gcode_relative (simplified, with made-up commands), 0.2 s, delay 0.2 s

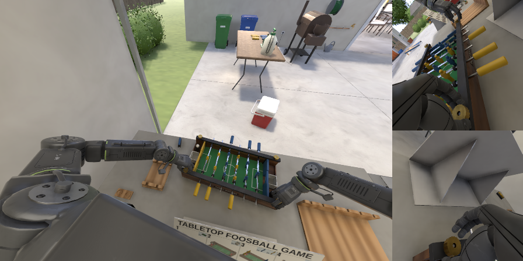R 398 -261 103, 1 1 -100, -77 64 0, 38, tips 13 14 104, 20 65 105, 5 65 105, -8 33 53, -18 32 49. L 385 189 100, 0 0 -100, -41 91 0, 18, tips 13 -25 104, 19 -54 105, 6 -56 105, -8 -36 47, -18 -35 43. Base. Camera 127 28 749, 62 24 -75, 36 -93 0

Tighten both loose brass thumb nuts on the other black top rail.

T1 G91 G1 X-0.3 Y0.2 Z-1.4 A0.2 B0.0 C15.4 S38.1
T1 M100 (ring) 0.2 -0.1 1.1
T2 G91 G1 X0.0 Y0.0 Z0.0 A0.0 B0.0 C0.0 S2.7
